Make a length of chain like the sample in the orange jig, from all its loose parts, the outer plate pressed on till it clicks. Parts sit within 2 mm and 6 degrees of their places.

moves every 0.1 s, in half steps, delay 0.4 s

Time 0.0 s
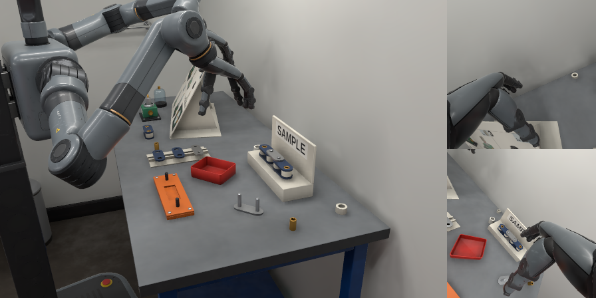C524 R500579488499600500584501554096t517487622i529606624m506607625r482607621e426589435 L494578601499600500416499446096t517513622i529394623m506393625r482393621e400539639

hold
L500484500
L500460500
L492438507
L483426523
L467438548
L451472573
L442496589
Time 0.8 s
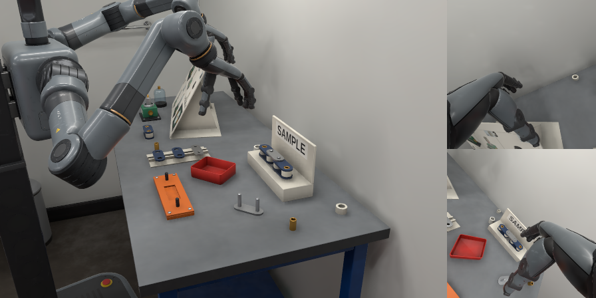C524 R500579488499600500584501554096t517487622i529606624m506607625r482607621e426589435 L494573601499600500416499446096t517513622i529394623m506393625r482393621e400538639

L442502591
L442500589
L443500585
L440500586
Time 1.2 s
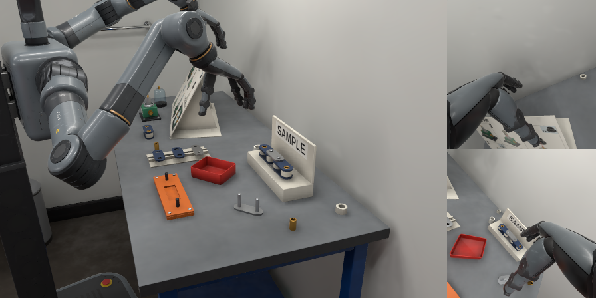C524 R500579488499600500584501554096t517487622i529606624m506607625r482607621e426589435 L484563615500600500416500446096t517513622i529394623m506393625r482393621e388534648

L440500586
L442500589500500500500
L442500587
L442502587
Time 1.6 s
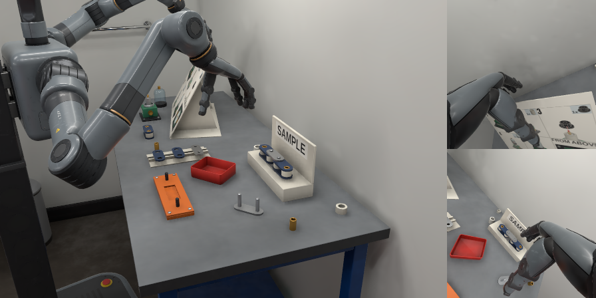C524 R500579488499600500584501554096t517487622i529606624m506607625r482607621e426589435 L471563634500600500416500446096t517513622i529394623m506393625r482393621e372537659

L442500587
L443500585
L442500587
L451500575
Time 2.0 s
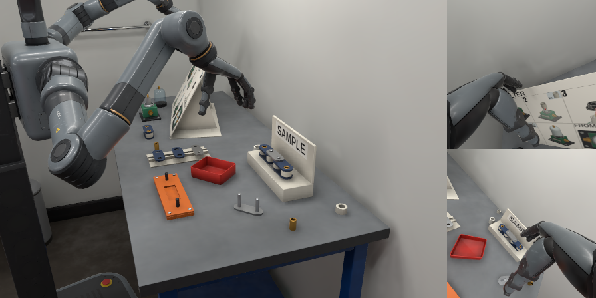C524 R500579488499600500584501554096t517487622i529606624m506607625r482607621e426589435 L460563651500600500416500447096t517513622i529394623m506393625r482393621e359539663

L462500556
L478502533
L493500512
hold
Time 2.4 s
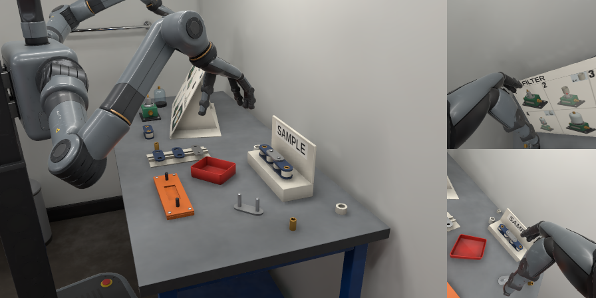C524 R500579488499600500584501554096t517487622i529606624m506607625r482607621e426589435 L447563670500600500416500446096t517513622i529394623m506393625r482393621e343541665

hold
hold
B495500495
B482500484
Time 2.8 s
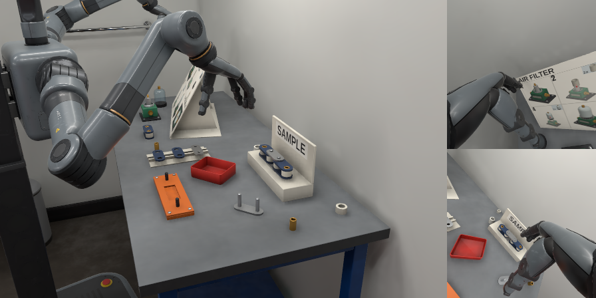C524 R500579488499600500584501554096t517487622i529606624m506607625r482607621e426589435 L444563675500600499416500447096t517513622i529394623m506393625r482393621e338542664

B467501470
R488496489 L490492490502500498500 B457502460
B456502459
R494498494 B465501469
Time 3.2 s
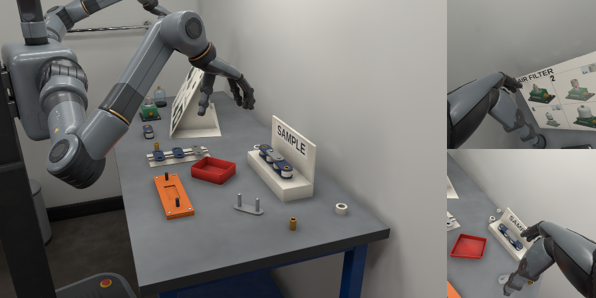C524 R499579487499600500585501553096t517487622i529606623m506607625r482607621e425589434 L444564674500600499415499447096t517513622i529394623m506393625r482393621e338542664

B480500485
R515504515 L513512515
hold
R506502506
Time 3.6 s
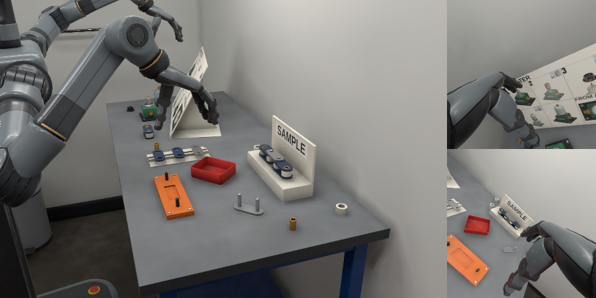C524 R473578458500600501591500542096t517487622i529606623m506607625r482607621e394589417 L442562651501600501409501458096t517513622i529394623m506393625r482393621e337542656

L496496496
hold
hold
hold
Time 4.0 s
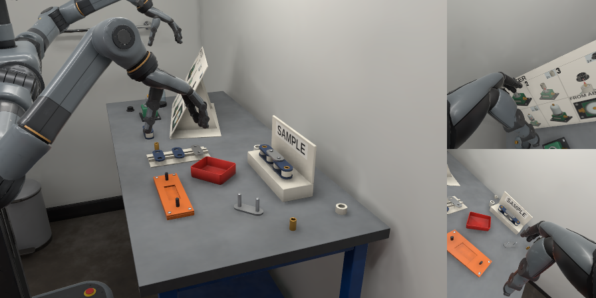C524 R474579459499600500591501542096t517487622i529606623m506607625r482607621e392589416 L443564652500600500409500458096t517513622i529394623m506393625r482393621e336542655

hold
Rm500498500
Rm500481499r501490501
Rm500456486r504458495
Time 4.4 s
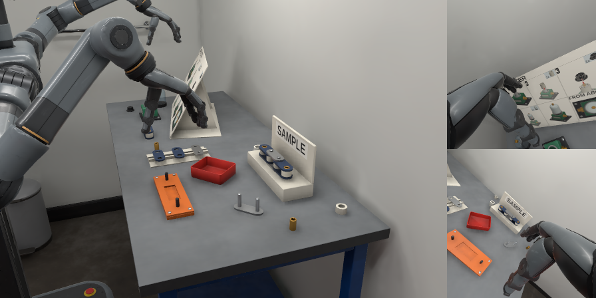C524 R473579459499600500591500542096t517487622i529606623m506607625r482607621e392589416 L442563652500600500409500458096t517513622i529394623m506393625r482393621e336542655

Ri500499500m500444464r505437468
Rm500457457r504447448
Rm500480468r501475453
hold
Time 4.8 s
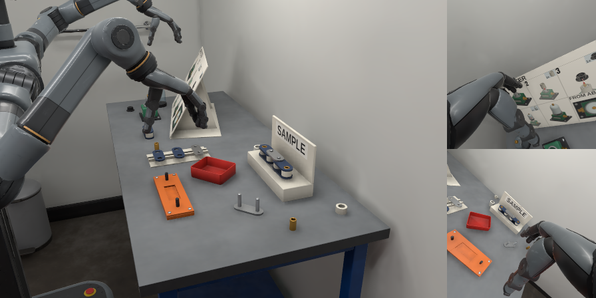C524 R473579458499600500591500542092t517487622i529606623m506586623r483592622e392589416 L442563651500600500409500458096t517513622i529394623m506393625r482393621e336542655

Rm500498493r500500492
Ri500499501m500500495
R506506502500504500500t500506502i499489502
R516516505500512500500t500511502i499485502
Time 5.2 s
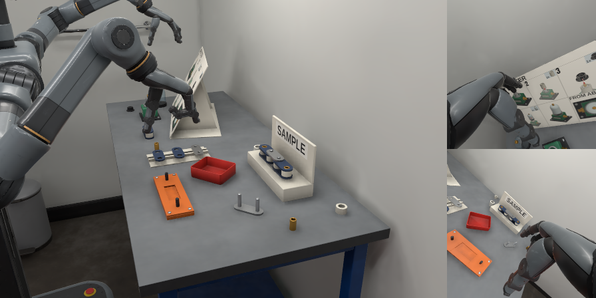C524 R473579459499600500591501542071t517487622i529605624m506544581r487540571e392589416 L442563652500600500409500459096t517513622i529394623m506393625r482393621e336542655

R529528510500522500500t500512501
R541538513500530500500t500506500i500497499
R547544515500532498500t500503499i500499499
R547546515500534498500t500501500
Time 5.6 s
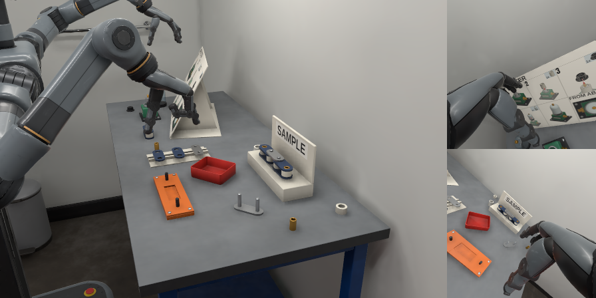C524 R474580459499600500592501539065t517490623i528599625m506544575r487540567e392589416 L442563652500600500409500459096t517513622i529394623m506393625r482393621e336542655

R547546515500536498500t500511501i499491501m500500499r500500498
R549546514500536498500t500503500i500499500m500500501r500500499
R549546514500536498500i500501500m500500501
R549546514500536500500r500500501
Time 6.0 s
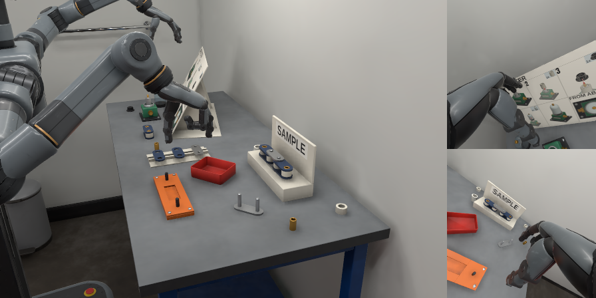C524 R483588461499600500598501518051t517499623i528591625m506544575r487540567e393587415 L442563652500600500409500459096t517513622i529394623m506393625r482393621e336542655

R549546514500536500500
R549546514500536498500m500500499
R549546514500536498500e545450515
R549544514500536498500e552456522 Le502502500
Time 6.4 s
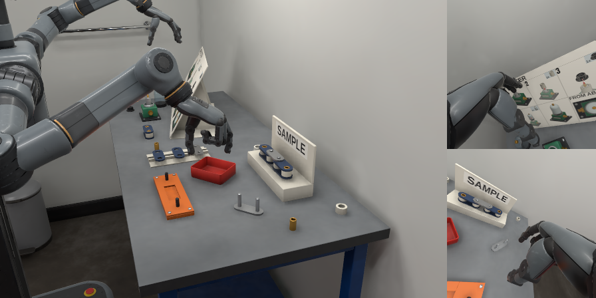C524 R494600465499600500599501488047t517503623i527589625m506544575r487540566e401579416 L442563652500600500409500458096t517513622i529394623m506393625r482393621e336542655

R549544510502536498500e556488530
R551546510502536498500
R543552511500530498500
R529556510500520498500
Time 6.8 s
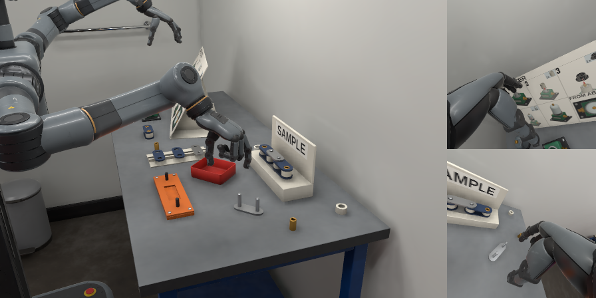C524 R504609468499600500594501465047t517503623i527590625m506544575r487540567e409571418 L442563652500600500409500458096t517513622i529394623m506393625r482393621e336542655

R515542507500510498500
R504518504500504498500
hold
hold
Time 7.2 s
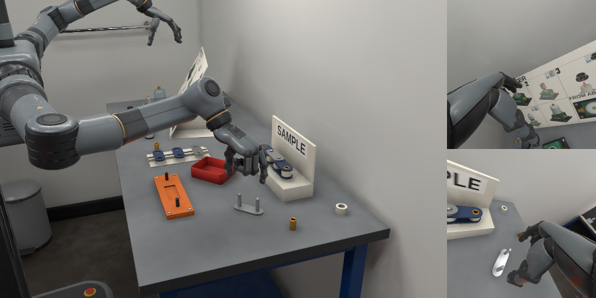C524 R514621470499600500582501443047t517503623i527590625m506544575r487540567e422576427 L442563652500600500409500458096t517513622i529394623m506393625r482393621e336541655

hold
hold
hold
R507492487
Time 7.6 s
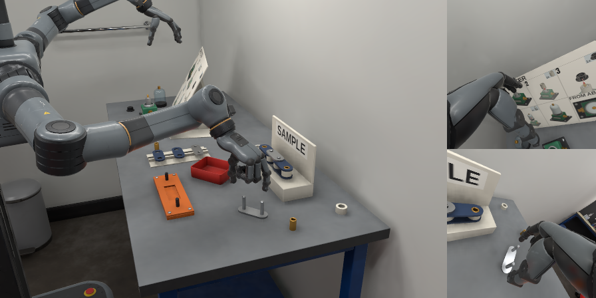C524 R514624471500600500581500441047t517503623i527590625m506544575r487540567e423578428 L442563652500600500409500459096t517513622i529394623m506393625r482393621e336541655

R516488473500502500500
R527494456
R534506447500502500500
R527520458500502500500
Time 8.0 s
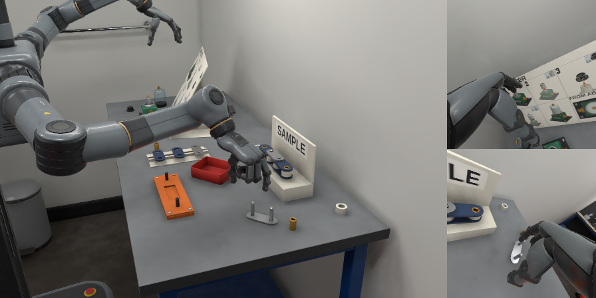C524 R515623470500600500581500442047t517503623i527590625m506544575r487540567e423578428 L442563652500600500409500459096t517513622i529394623m506393625r482393621e336541655

R514530479
R505522492
hold
hold
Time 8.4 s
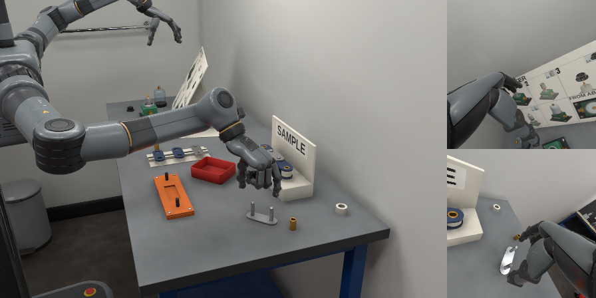C524 R521624461499600500580501440047t517503623i527590625m506544575r487540567e423578428 L442563651500600500409500459096t517513622i529394623m506393625r482393621e336541655

hold
R498520498500502500500t500502500i500498500
R498540498t500505500i500495500r500500499
R498546498t500502500i500498500r500501500e498512500
R500538500
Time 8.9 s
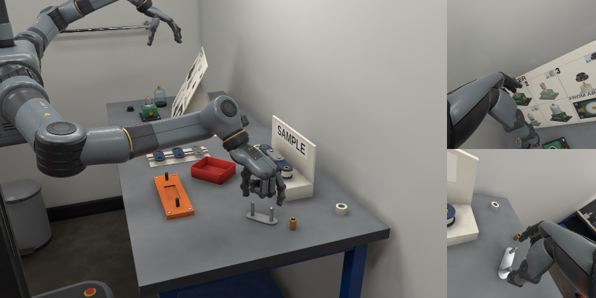C524 R522627460500600500580500440047t517503623i527590625m506544575r487540567e423579428 L442563652500600500409500458096t517513622i529394623m506393625r482393621e336541655

R500524500
hold
Rr500499500
Rt500503500i500497500
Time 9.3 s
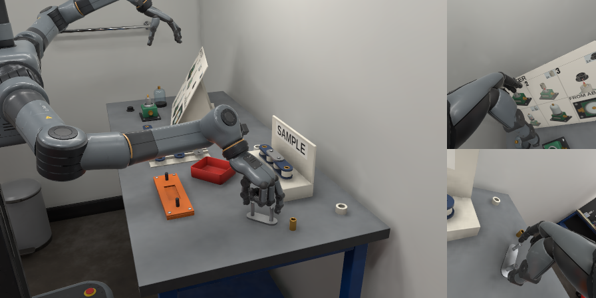C524 R522635459499600500579500439043t517506623i527587625m506544575r487540567e422582428 L442564652500600500409500458096t517513622i529394623m506393625r482393621e336542655

Rt500508500i499491500
Rt500501500i500498500
Rt500505500i500495500m500500499r500500499
Rt500508500i499493500m500500497r500500497
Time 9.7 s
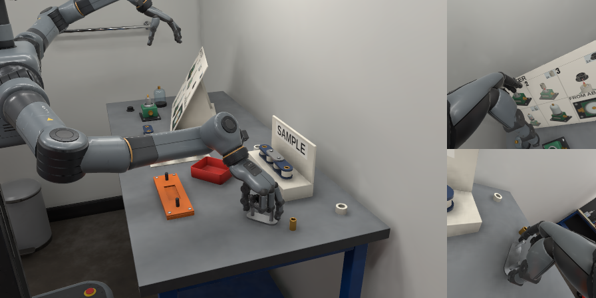C524 R522637459500600500580500439044t517505623i527587625m506544575r487540567e422583429 L442563652500600500409500459096t517513622i529394623m506393625r482393621e336542655

Rt500510500i499490499
Rm500500497r500500497
Rt501510500i499489499m500500497r500500497
Rt501511499m500500497r500500497
Rt502511499m500500497r500500497
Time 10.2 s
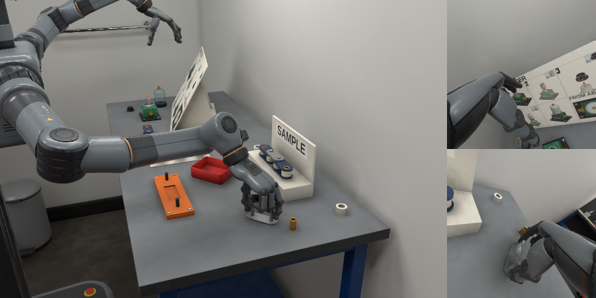C524 R522637459500600500580500439037t517510623i527582625m506544573r487540566e422583428 L442563652500600500409500459096t517513622i529394623m506393625r482393621e336542655

Rm500500497r500500497
R498496500
R498472500m500500497r500501498
R498446500500498500500
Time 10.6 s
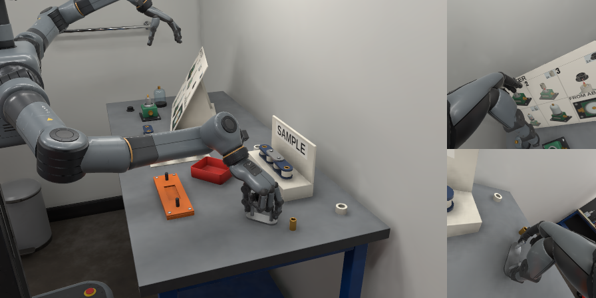C524 R522637459500600500580500439036t516510624i527581625m506544570r487540562e422583428 L442563652500600500409500459096t517513622i529394623m506393625r482393621e336542655

R490434507500486500500
R479436512502474500500m500501498r500501498
R471454514502468500500
R469478516502466500500
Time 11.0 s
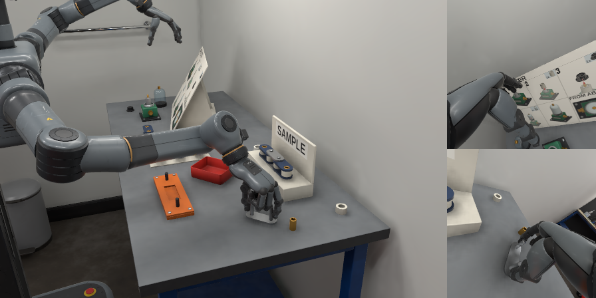C524 R521633459500600500580500440035t516511623i527582625m506544566r487541559e422580428 L442563651500600500409500458096t517513622i529394623m506393625r482393621e336542655

R471492516502464500500e468452476
R471496516502462502500e466454480 Le500498500
R471498518502462502500e469468482
R471500518504464500500e471482486 Le498494498
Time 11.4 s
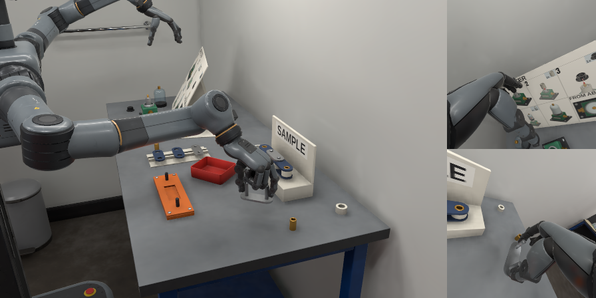C524 R517622462500600501590501456036t516511623i527582625m506545564r487542557e416571422 L442563652500600500409500459096t517513622i529394623m506393625r482393621e336542655

R471500518504464502500 L498500500
R469500516502464502500
R471498516502464502500
R469500516502464502500
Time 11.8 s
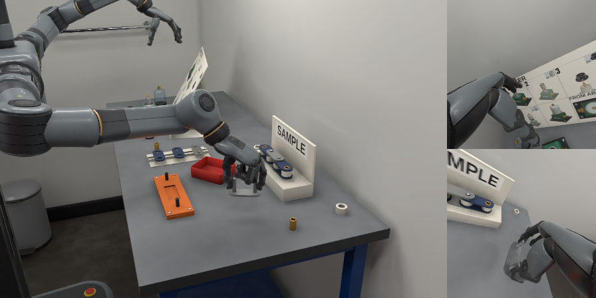C524 R510621465499600502599501483036t516511623i527582625m506545563r487542556e409563418 L442563652500600500409500459096t517513622i529394623m506393625r482393621e335541655

R471498516502464502500
R471498516502464502500
R471500516502464502500e481508493
R471500516502464502500e488504495 Le502506502
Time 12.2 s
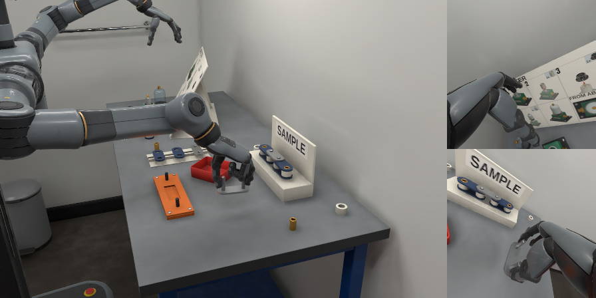C524 R504622469497600504599502510036t516511623i527582625m506545563r487542556e404566416 L442563652500600500409500459096t517513622i529394623m506393625r482393621e335541655

R471500518502464502500
R469500518500464502500
R471498516500464502500
R471498516502464504500
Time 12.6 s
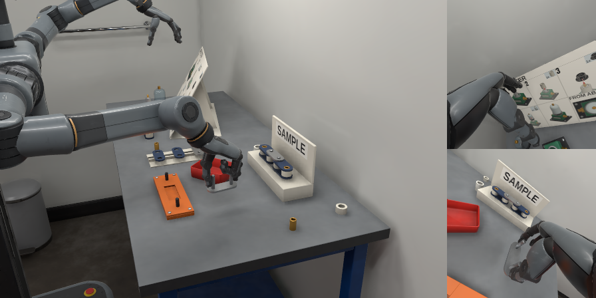C524 R497621473496600504593503537036t516511623i527582625m506545563r487542556e400568414 L442563652500600500409500458096t517513622i529394623m506393625r482393621e335541655

R471498516502464504500
R471500518500464504500
R471500518500464502500
R471498516500464502500
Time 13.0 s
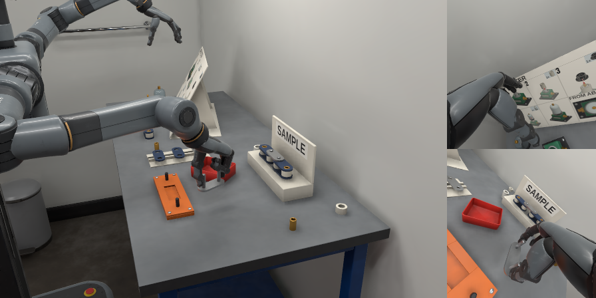C524 R491622476493600503579503561036t516511623i527582625m506545563r487542556e399571414 L442563652500600500409500459096t517513622i529394623m506393625r482393621e336542655

R469498516500464504500e510496503
R469498516500464504500t503510500r500501500
R471498516500464504500
R471500518500464504500
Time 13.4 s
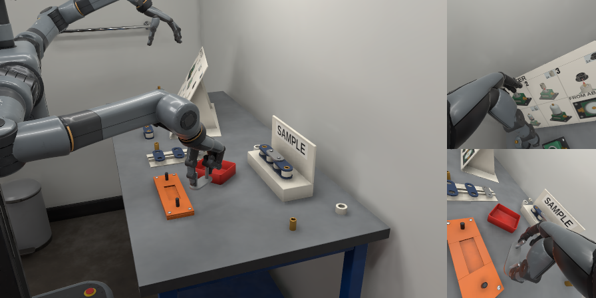C524 R485622480491600502560504580036t516511623i527582625m506545563r487542556e399573414 L442563652500600500409500459096t517513622i529394623m506393625r482393621e336542655

R471500518500464502500
R471500516500464502500
R471500516498464504500
R471502518498464504500
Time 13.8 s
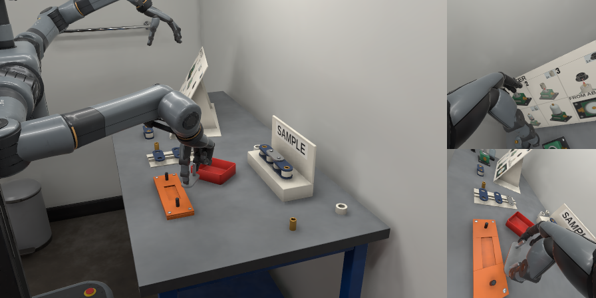C524 R478621484489599499535505593036t517510624i527582625m506545563r486543556e402572415 L442563652500600500409500459096t517513622i529394623m506393625r482393621e336542655

R471512518500464502500
R471522516500466502500e517496507
R477536512498474502500e515500507
R484544507498482502500
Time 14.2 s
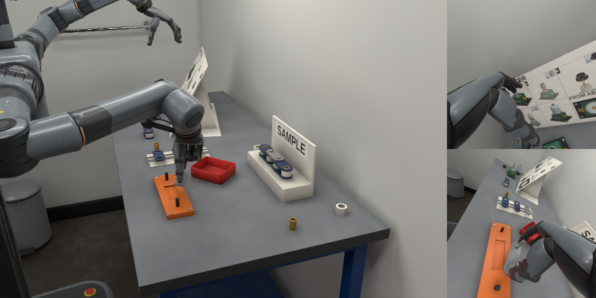C524 R472622487488599496512506599036t518510624i527582625m506545563r486543556e405573416 L442563652500600500409500459096t517513622i529394623m506393625r482393621e336542655

R492530505
hold
R500500500t500511499
hold
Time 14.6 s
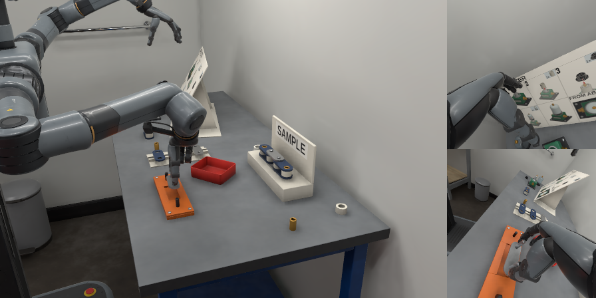C524 R466628490488599492485507599036t518510624i527582625m506545563r486543556e409573418 L442563652500600500409500459096t517513622i529394623m506393625r482393621e336541655

R500500500
R500506500500498502500
R500512498500496504500
R500510498
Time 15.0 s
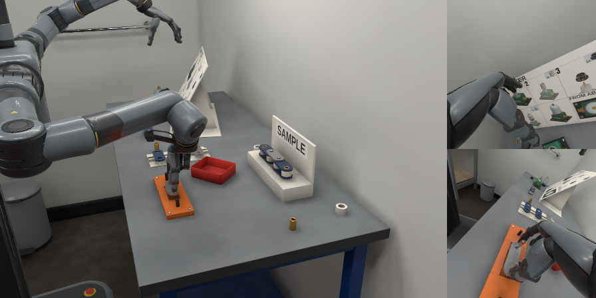C524 R466631491488599491483507598036t517510624i527582625m506545563r486543556e409574418 L442563652500600500409500458096t517513622i529394623m506393625r482393621e336542655

R500506500
R500502502
R500500502
R502500502500500498500t503510499
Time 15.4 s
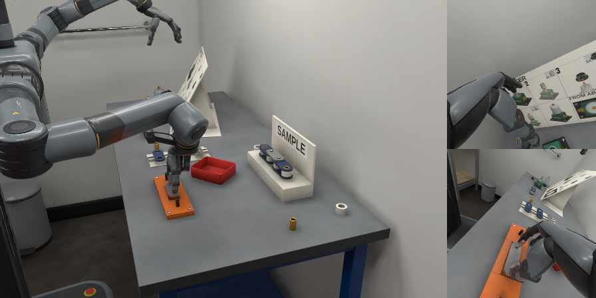C524 R466633490486599491482506598036t516511624i527582625m506545563r486543556e410575419 L442563652500600500409500458096t517513622i529394623m506393625r482393621e336542655

R504500502502500496500
R502498502504500494500
R498500500503500492500
R496502498507500489500
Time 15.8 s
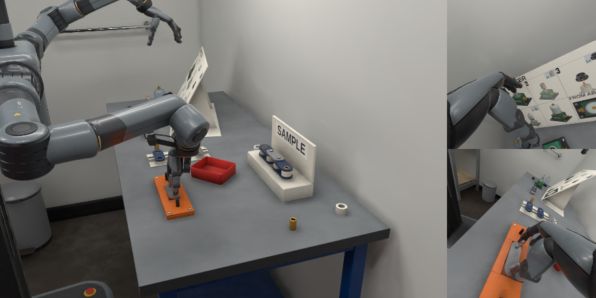C524 R466633491486599491482506598036t516511624i527582625m506545563r486543556e410576419 L442563652500600500409500459096t517513622i529394623m506393625r482393621e336541655

R496502496509500487500
R494502496507500489500
R494502496506500494500e483500493
hold
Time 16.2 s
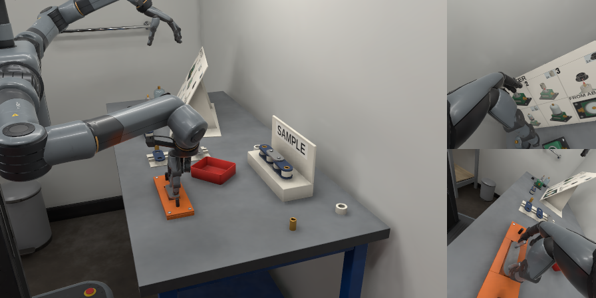C524 R466633491491599494482505598036t517510623i527581625m506545563r486543556e407576418 L442563652500600500409500459096t517513622i529394623m506393625r482393621e336542655

hold
R500500500
hold
hold
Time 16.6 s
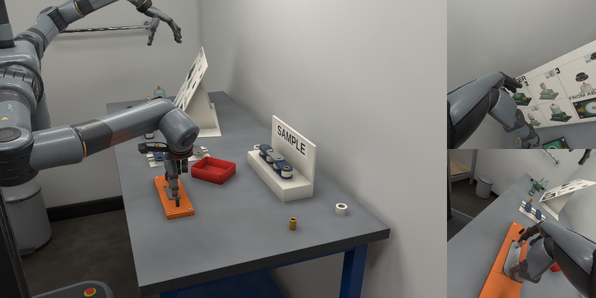C524 R465634490498600499482500598036t517510623i527581625m506545563r486543556e403577416 L442563652500600500409500459096t517513622i529394623m506393625r482393621e336542655

hold
Rt500505500i499495500
Rt500501500i500499500
Rt500499500i500501500
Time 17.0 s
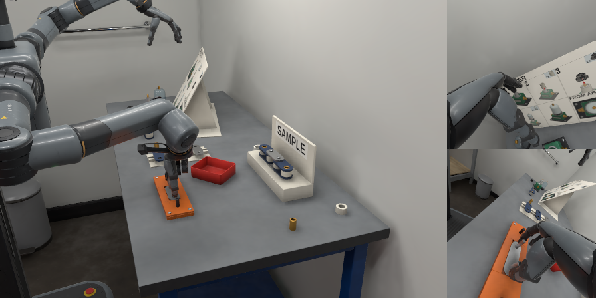C524 R465634490498600499482500598036t517510623i527581625m506545563r486543556e403577416 L442563652500600500409500459096t517513622i529394623m506393625r482393621e336542655

Rt500498500i500502500
Rt500498500i500502500
Rt500497500i500503500
Rt500495500i500505500m500499504r500499504
Rt500496500m500500506r500499505
Rm500500506r500499505
Rm500500506r500499505
R500488500m500500505r500499505
R498466500m500499504r500499504
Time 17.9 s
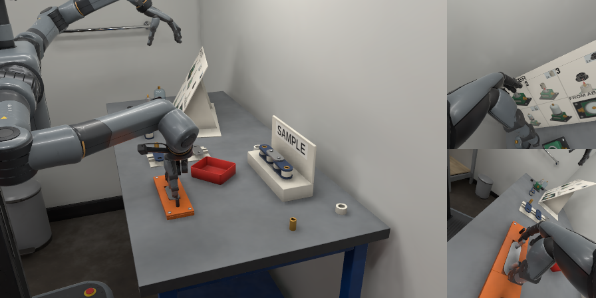C524 R465634490498600499482500598044t517505623i527587625m506544565r487542558e403577416 L442563652500600500409500459096t517513622i529394623m506393625r482393621e336542655

R498454500
R500452500m500500502r500500501
R500462500m500500501
R500482500
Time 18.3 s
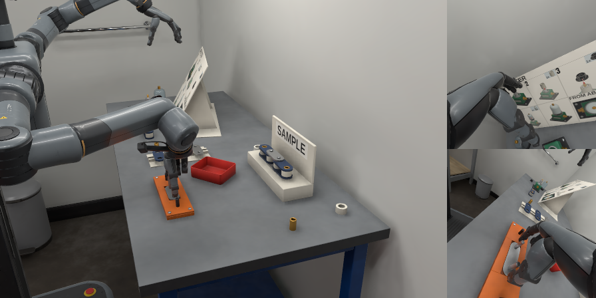C524 R465632490498600499482500598046t517503623i527589625m506544573r487541565e403577416 L442563652500600500409500458096t517513622i529394623m506393625r482393621e336542655

hold
hold
Ri500501500m500500501
Rt500496500i501506500m500501511
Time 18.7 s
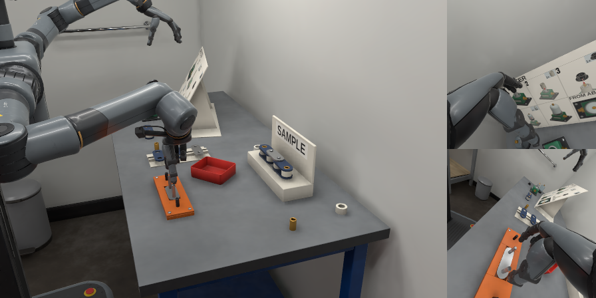C524 R465623490498600499482501598046t517503623i527589625m506544575r487540566e403575416 L442563652500600500409500458096t517513622i529394623m506393625r482393621e336542655

Rt500490500i501510500m500512532
Rt500486499i501515499m500542546
Rt500488498i501509499m500555538
Ri501507498m500550517
Rt500497499m500528502
